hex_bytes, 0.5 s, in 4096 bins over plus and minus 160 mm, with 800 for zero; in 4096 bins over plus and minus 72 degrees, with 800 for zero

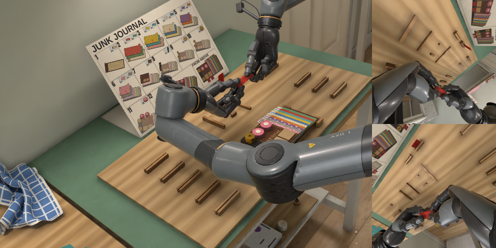R 83 625 999, -52 26 -81, 22 96 16, 0, tips 17 40 123, 24 54 125, 6 53 124, -13 42 57. L 45 636 968, 80 -18 57, -14 -98 -10, 2, tips 17 -38 124, 24 -57 125, 6 -55 124, -14 -43 57. Base. Camera 1581, -9 61 79, 99 14 0

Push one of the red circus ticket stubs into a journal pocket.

800800800800800800FFF800800800800800800800800800800800800800800800800800800E427FF81C8018017ED8018007CB7FF80181D871800800800
